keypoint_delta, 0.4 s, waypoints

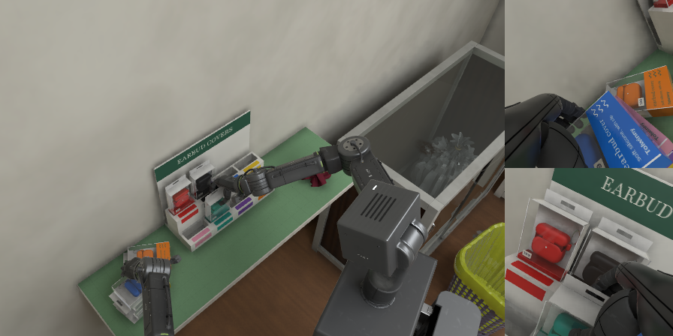R -83 1221 905, -35 93 -8, -68 -19 71, 27, tips 12 17 105, 17 56 106, 3 56 105, -10 56 102, -24 57 92. L -288 1242 625, -2 100 -2, 75 0 -66, 81, tips 13 16 101, 18 -91 104, 3 -84 105, -11 -84 102, -23 -83 89. Base. Camera 2207, 2 76 65, 100 -3 0

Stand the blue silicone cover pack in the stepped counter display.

R499504502490497510511503489t500512498i500494499m500497499r500498500l501498500 L500501500495499505506499495t499483505i500507503m500502500r500502500l500500500
